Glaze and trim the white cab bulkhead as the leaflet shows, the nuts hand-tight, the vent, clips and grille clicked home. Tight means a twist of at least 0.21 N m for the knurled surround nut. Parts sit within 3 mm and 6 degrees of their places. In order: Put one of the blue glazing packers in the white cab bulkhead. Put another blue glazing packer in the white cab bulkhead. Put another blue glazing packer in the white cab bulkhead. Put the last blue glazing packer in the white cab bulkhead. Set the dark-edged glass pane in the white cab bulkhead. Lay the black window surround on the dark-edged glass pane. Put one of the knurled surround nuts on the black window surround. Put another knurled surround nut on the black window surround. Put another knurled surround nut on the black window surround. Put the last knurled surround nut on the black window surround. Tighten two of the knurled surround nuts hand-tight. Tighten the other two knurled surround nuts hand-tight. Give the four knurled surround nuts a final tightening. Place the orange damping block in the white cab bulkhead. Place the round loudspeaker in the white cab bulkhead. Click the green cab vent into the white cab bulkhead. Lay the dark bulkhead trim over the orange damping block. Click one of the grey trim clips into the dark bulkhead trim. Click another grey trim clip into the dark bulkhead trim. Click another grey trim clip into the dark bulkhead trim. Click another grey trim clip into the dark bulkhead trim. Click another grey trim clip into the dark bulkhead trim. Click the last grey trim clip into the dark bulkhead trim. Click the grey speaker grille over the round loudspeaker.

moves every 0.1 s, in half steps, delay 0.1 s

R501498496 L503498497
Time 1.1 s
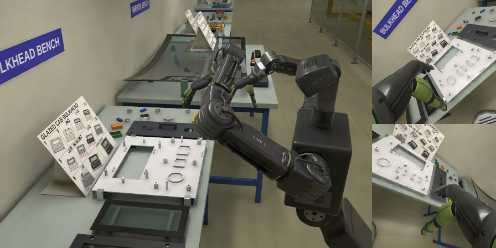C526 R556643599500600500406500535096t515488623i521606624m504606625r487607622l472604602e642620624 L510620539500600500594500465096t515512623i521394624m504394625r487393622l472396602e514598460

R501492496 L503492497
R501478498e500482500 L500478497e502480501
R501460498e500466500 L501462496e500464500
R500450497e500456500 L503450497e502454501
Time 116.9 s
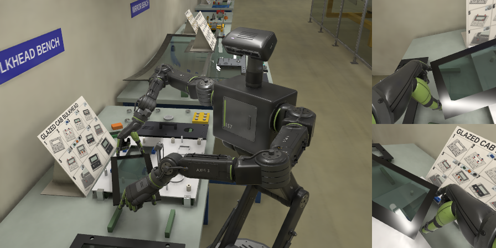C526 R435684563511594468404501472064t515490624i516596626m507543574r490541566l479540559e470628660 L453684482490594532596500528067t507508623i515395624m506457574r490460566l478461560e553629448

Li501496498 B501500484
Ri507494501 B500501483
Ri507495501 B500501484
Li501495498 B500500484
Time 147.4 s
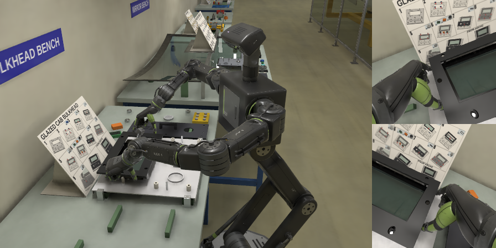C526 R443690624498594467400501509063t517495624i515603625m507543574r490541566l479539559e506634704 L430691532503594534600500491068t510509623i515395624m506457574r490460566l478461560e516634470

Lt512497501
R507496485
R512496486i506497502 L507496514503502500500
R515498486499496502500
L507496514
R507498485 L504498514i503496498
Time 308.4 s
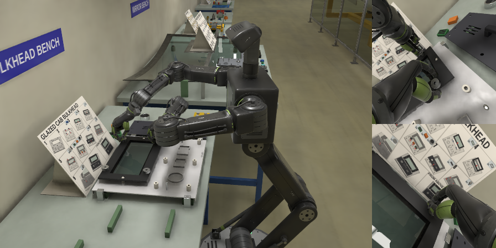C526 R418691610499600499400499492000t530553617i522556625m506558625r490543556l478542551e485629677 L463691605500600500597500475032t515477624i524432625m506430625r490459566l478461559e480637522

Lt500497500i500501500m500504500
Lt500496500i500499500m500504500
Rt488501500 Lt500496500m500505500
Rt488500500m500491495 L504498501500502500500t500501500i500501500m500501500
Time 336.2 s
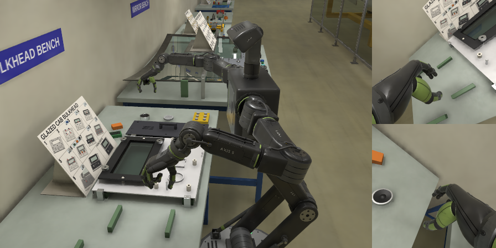C526 R436680746500600499401500514074t515502624i524591626m506592625r490540566l478539559e531630720 L474661477500600500598500482044t515483624i523424626m506424625r490460566l478461559e569632457

R501496498
hold
B498499504
B494496514
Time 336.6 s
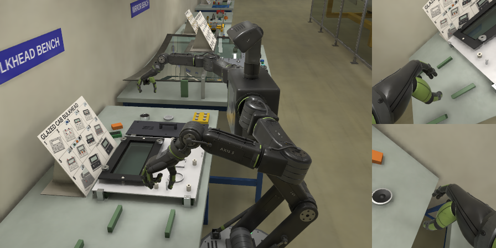C526 R436680746500600499401500514074t515502624i524591626m506592625r490540566l478539559e531631720 L474661477500600500598500483044t515483624i523424626m506424625r490460566l478461559e569632457

B488492527
R506498502500502500500 B483488541
R507496504 B478484552
B474481561
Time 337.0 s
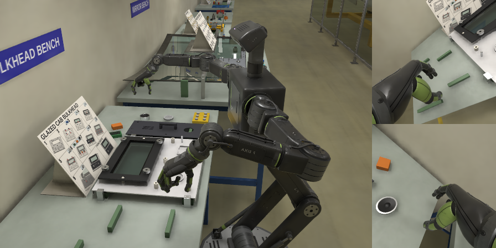C526 R427680736500600499400500505074t515502624i524591626m506592625r490540566l478539559e526631720 L491662472500600500600500492044t515483624i523424626m506424625r490460566l478461559e585632461

B471479568
B470477572
B470477574
B470477573
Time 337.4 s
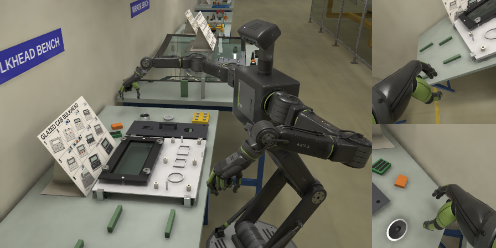C526 R412679714500600499401500484074t515502624i524591626m506592625r490540566l478539559e513631719 L530662469499600500599501513044t515483624i523424626m506424625r490460566l478461559e622632476

B472479568
R500500500 B475481562
B479485551
B483488540
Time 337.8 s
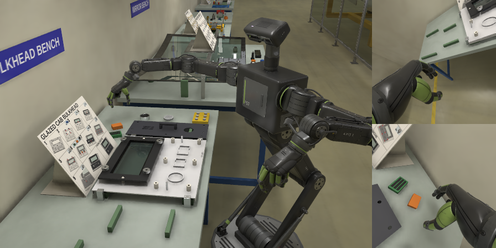C526 R402680690500600499406500465074t515502624i524591626m506592625r490540566l478539559e499631714 L566661474499600500595501533044t515483624i523424626m506424625r490460566l478461559e656632500

B488491528
B494496515
hold
hold
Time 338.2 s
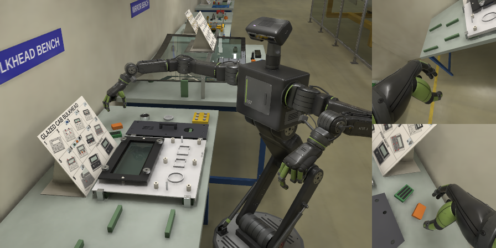C526 R399680681500600499409500458074t515502624i524591626m506592625r490540566l478539559e493631711 L579661477499600500592501539044t515483624i523424626m506424625r490460566l478461559e669632512

hold
hold
hold
R503502503
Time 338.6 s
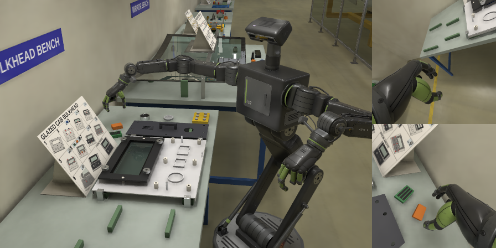C526 R399680680500600499409500458074t515502624i524591626m506592625r490540566l478539559e493631711 L578662476499600500592500539044t515483624i523424626m506424625r490460566l478461559e669632512

R496520502
R492542501502498501500
R494564500
R499574502
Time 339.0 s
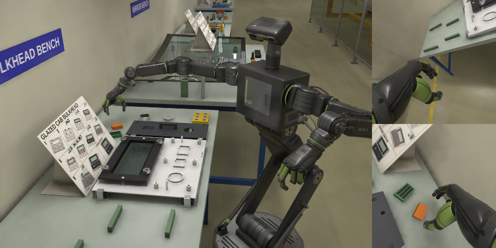C526 R398687681500600500409500457074t515502624i524591626m506592625r490540566l478539559e492632710 L579661476499600500592501539044t515483624i523424626m506424625r490460566l478461559e669632512

R502562501
R502542501
R502518501
hold
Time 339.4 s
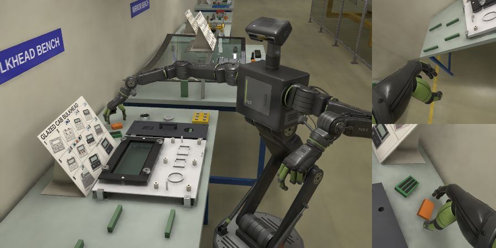C526 R398699681500600500409500458074t515502624i524591626m506592625r490540566l478539559e491636708 L578661476500600500592500539044t515483624i523424626m506424625r490460566l478461559e669632512

R503498500
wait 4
R503498497
hold
hold
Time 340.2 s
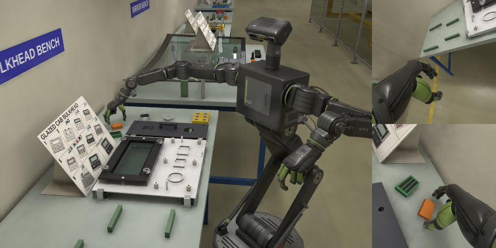C526 R398699681500600500409500458074t515502624i524591626m506592625r490540566l478539559e491637708 L579661476499600500592500539044t515483624i523424626m506424625r490460566l478461559e669632512

hold
R501508498
R501520498
R501522498
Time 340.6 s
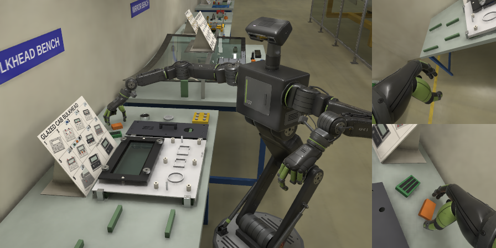C526 R398701680500600500409500458074t515502624i524591626m506592625r490540566l478539559e491637708 L579661476499600500592501539044t515483624i523424626m506424625r490460566l478461559e669632512

R499518502
R500514503
R501508498
hold
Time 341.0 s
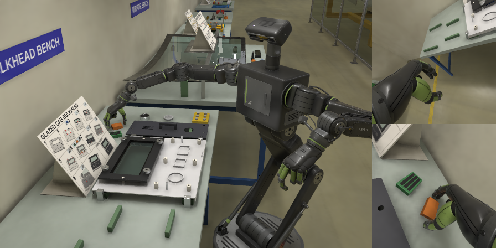C526 R398705681500600500409500458074t515502624i524591626m506592625r490540566l478539559e491639707 L578661476500600500592500539044t515483624i523424626m506424625r490460566l478461559e669632512

R502498501
hold
hold
hold
Rt500512500i500489500m500488500
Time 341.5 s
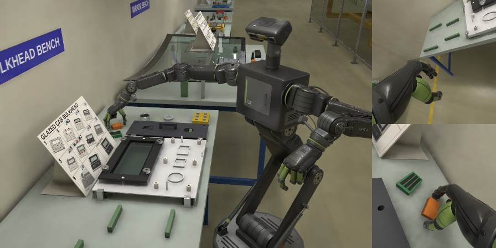C526 R398705680500600500409500458074t515502624i524591626m506592625r490540566l478539559e490639706 L579661476499600500592500539044t515483624i523424626m506424625r490460566l478461559e669632512

hold
Rt500511500i500490500m500488500
Rt500510500i500490500m500495500
Rt500498500i500500499m500499500
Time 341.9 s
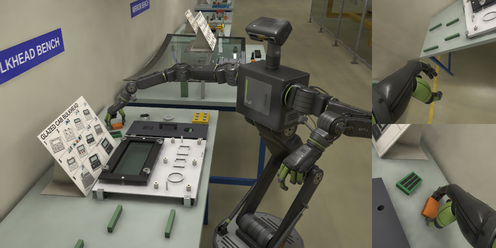C526 R398705680500600500409500458053t515512625i524580626m506580626r490540566l478539559e490639706 L579661476499600500592500539044t515483624i523424626m506424625r490460566l478461559e669632512

Rt501506499i500498499m500497499l500500499
Rt501515498i499495499m500493498r500500497l501500497
Rt502521497i499491499m500491498
Rt501519497m500491498r500500497l501501497
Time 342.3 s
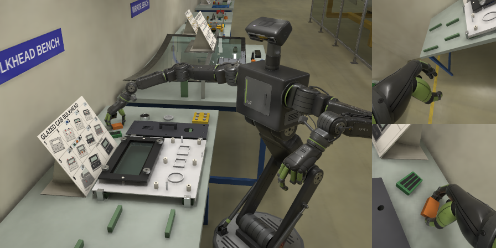C526 R398705681500600500409500458051t515513624i524580625m506580625r490540564l479539558e490639706 L578661476499600500592500539044t515483624i523424626m506424625r490460566l478461559e669632512

Rt501521497i499489499m500488498r500500497l501501498
R503494500l500500498
R503490500r500500497l500500498
R503476500
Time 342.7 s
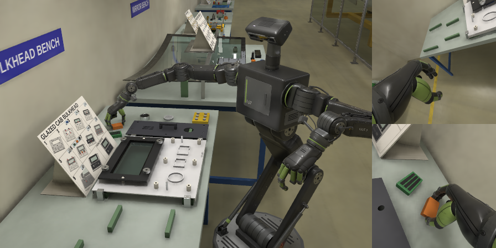C526 R398705680500600500409500458051t515513624i524579625m506579626r490540561l479540555e491639707 L578661476500600500592500539044t515483624i523424626m506424625r490460566l478461559e669632512

R501454498r500501497l500501498
R504428493
R512408484
R527414468500494500500r500501499l500501499e512466523
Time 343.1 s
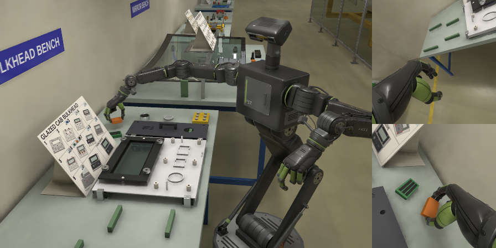C526 R398694679500600500409500458051t515513624i524579625m506579626r490541558l479541552e492636708 L578661476500600500592500539044t515483624i523424626m506424625r490460566l478461559e669632512

R546434450500486500500
R560462433501480498500
R566486423501476498500r499501499l500501499
R570496418498476499500
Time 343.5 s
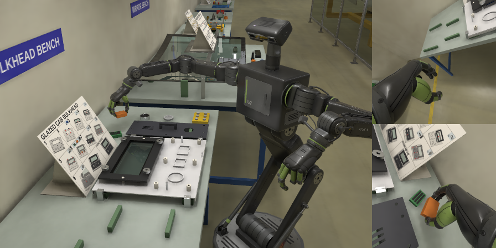C526 R408682667500600501415500448050t515513624i524579625m506579626r490541557l478541552e495631714 L579661476499600500592500539044t515483624i523424626m506424625r490460566l478461559e669632512

R572498417498478499500
R570496415498478499500
R570494412500478500500
R570496412500478500500
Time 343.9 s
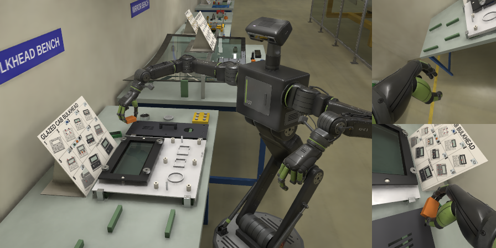C526 R424682649500600500425500434050t515513624i524579625m506579626r490542556l478542551e497631716 L579661476499600500592500539044t515483624i523424626m506424625r490460566l478461559e669632512

R570502412498476499500e486496488
R571504414498476499500
R572500417500478500500
R570500418500478500500
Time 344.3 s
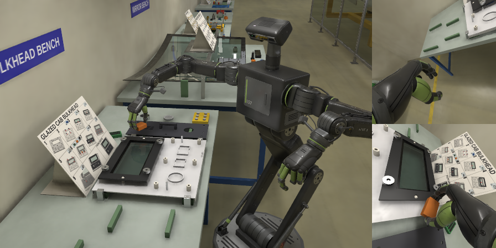C526 R439682629499600500438500422050t515513624i524579625m506579626r490542556l478542551e495631713 L579661476499600500592501539044t515483624i523424626m506424625r490460566l478461559e669632512

R572498417498478499500
R569500417498478499500
R569498417498478499500e469496453
R568496418500478500500
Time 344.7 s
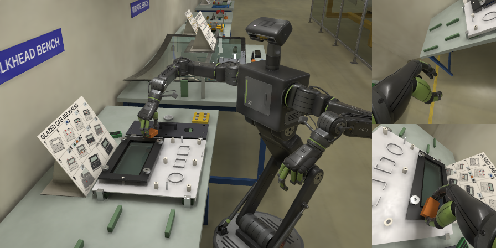C526 R454683611500600500451500413050t515513624i524579625m506579626r490542556l478542551e489632706 L579662476499600500592500539044t515483624i523424626m506424625r490460566l478461559e669632512

R571496414500478500500
R571498414498478499500
R573496415498478499500
R573494415500476500500e473494421
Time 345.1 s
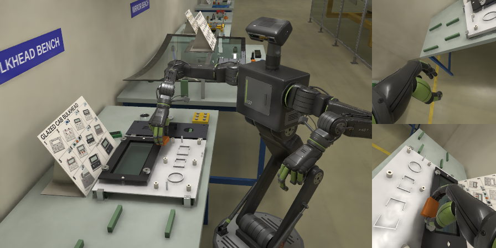C526 R470682591500600500467500406050t515513624i524579625m506579626r490542556l478542551e483632693 L579662476499600500592500539044t515483624i523424626m506424625r490460566l478461559e669632512

R570496418500476500500
R564508426499480502500
R554526441497484500500
R535540462498490499500
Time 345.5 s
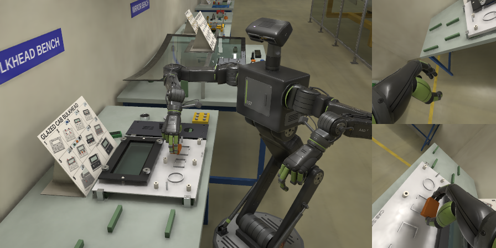C526 R484684574500600500483500401050t515513624i524579625m506579626r490542556l478542551e478632675 L579662476499600500592500539044t515483624i523424626m506424625r490460566l478461559e669633512

R516544485
R504534498
hold
hold
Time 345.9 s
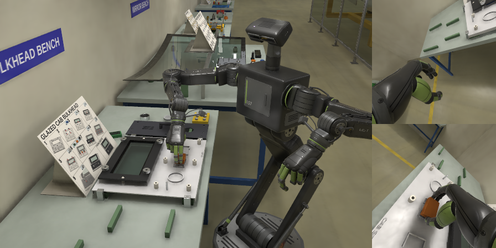C526 R487692570500600500486500401050t515513624i524579625m506579626r490542556l478542551e477637669 L579662476499600500592500539044t515483624i523424626m506424625r490460566l478461559e669632512

hold
hold
R500498503
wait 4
R499498504
hold
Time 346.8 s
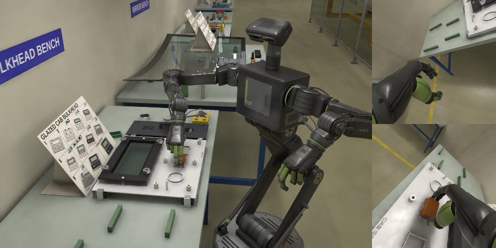C526 R487692570500600500486500401050t515513624i524579625m506579626r490542556l478542551e477637669 L579662476499600500592500539044t515483624i523424626m506424625r490460566l478461559e669632512

hold
Rt500521497i500490499m499488497r500501499
hold
hold
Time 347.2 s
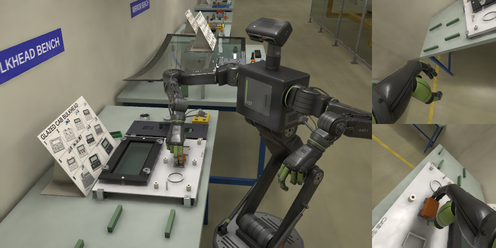C526 R487692570500600500486500401051t515513624i524579625m506579626r490542556l478542551e477637669 L579662476499600500592500539044t515483624i523424626m506424625r490460566l478461559e669632512

R500500503
R499500502
R497502500
R499504502
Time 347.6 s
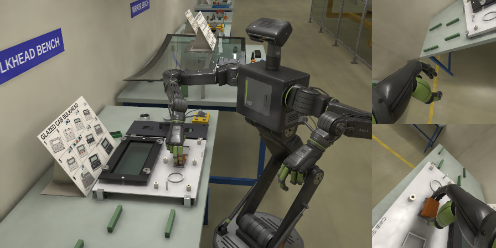C526 R487692570500600500486500401050t514513624i524579625m506579626r490543556l478542551e477637669 L579662476499600500592501539044t515483624i523424626m506424625r490460566l478461559e669632512

R500506503
R500504503
R502502501
R504502501
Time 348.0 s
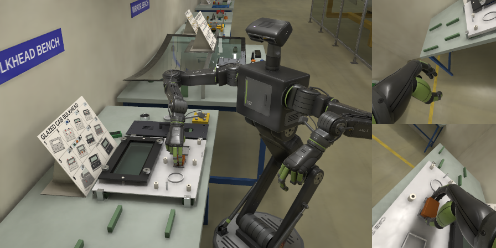C526 R487694570500600500486500401050t514513624i524579625m506579625r490543556l478542551e477638669 L579662476499600500592500539044t515483624i523424626m506424625r490460566l478461559e669632512

R505502504
R502502507
R496500507
R493500508
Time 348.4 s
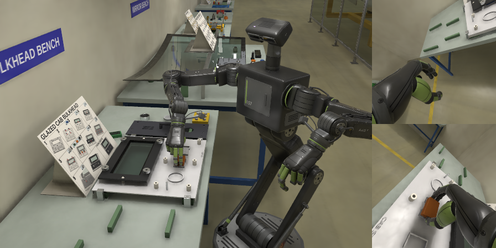C526 R487694570500600500486500401050t514513624i524579625m506579625r490543556l478542551e477638669 L579662476499600500592500539044t515483624i523424626m506424625r490460566l478461559e669632512

R495500503
R497500500
R500500500
R503500500
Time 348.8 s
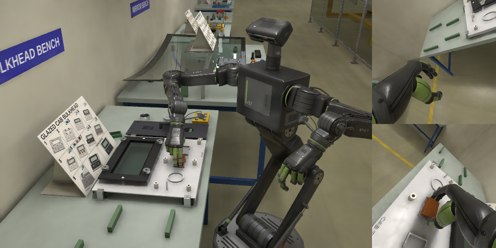C526 R487695570500600500486500401050t515513624i524579625m506579625r490543556l478542551e477638669 L579662476499600500592501539044t515483624i523424626m506424625r490460566l478461559e669632512

R502502504
R500504506
R499504504
hold
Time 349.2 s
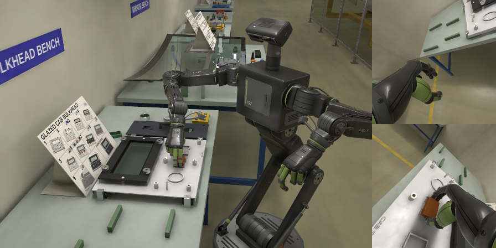C526 R487695570500600500486500401050t515513624i524579625m506579625r490543556l478542551e477639669 L579662476499600500592500539044t515483624i523424626m506424625r490460566l478461559e669632512

R499504504
Rt502521497i499490499m500489497
hold
hold
R500498503500500500500
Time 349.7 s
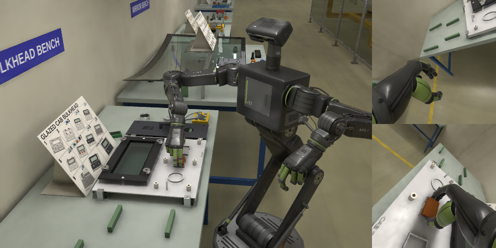C526 R487696570500600499486499401050t515513625i524578625m506578625r490543556l478542551e477639669 L579662476499600500592501539044t515483624i523424626m506424625r490460566l478461559e669632512

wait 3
Rt500513499i499494500m500493499
R500500503t500502500i500499500m500499500
R500502503t500498500i500502500m500502500
R500502503503500500500t500497500i500504500m500504500
Rt500493500i500509500m500508500r500499501l500499501
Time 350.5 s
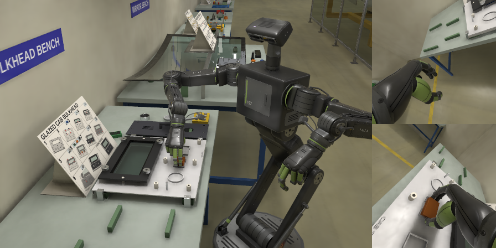C526 R487696570500600499486499401054t515510625i524580626m507580625r490543556l478542551e477639669 L579662476499600500592501539044t515483624i523424626m506424625r490460566l478461559e669632512

R500500503500500500500t500489500i500514500m500514500r500499502l501498505
Rt500492499m500511500r500500505l500499503
Ri499504499m500505500r500499504l501498505
Rt500499500r500499506l501499504
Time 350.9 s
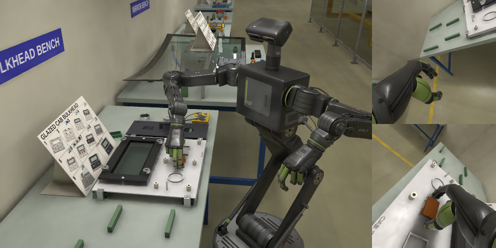C526 R486696570500600500486500401077t515501624i524594626m507593625r490542559l478541554e477639669 L579662476499600500592500539044t515483624i523424626m506424625r490460566l478461559e669632512

Rt500501500r500499505l500500503
R502496501r500499504l500500502
R502492501t500501500r500500502
R500480506r500500501
